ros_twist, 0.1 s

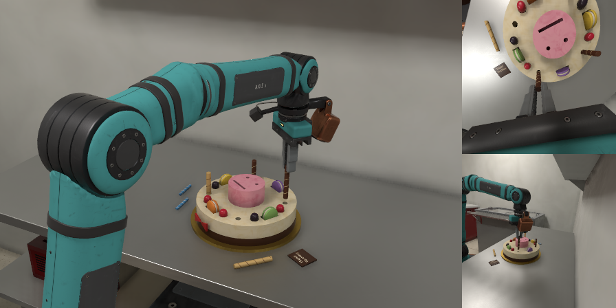R 732 -147 967, 1 0 -100, 73 68 0, 11. Camera -293 -430 1489, 83 35 -43, 39 -92 1

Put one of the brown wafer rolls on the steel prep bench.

twist: {linear: {x: -0.080, y: -0.017, z: 0.075}, angular: {x: -0.09, y: -0.02, z: 0.00}}
gripper: {position: 0.007}
